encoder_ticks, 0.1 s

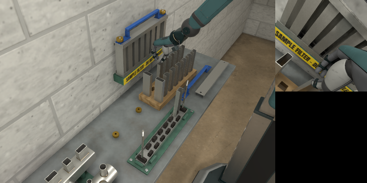R joints 92 39 107 -7 0, 50 -600 204, 0 -7 -100, -4 -100 7, 14, tips 16 32 124, 22 61 125, 4 61 125. Torso joints 803. Base. Camera 868 -130 844, -60 -44 -67, -59 81 0
3098,2491,3265,1970,2049,14,16,32,124,22,61,125,4,61,125,803,0,0,2048

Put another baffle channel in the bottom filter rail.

3094,2491,3266,1970,2050,14,15,32,124,22,61,125,4,62,125,803,-21,0,2049
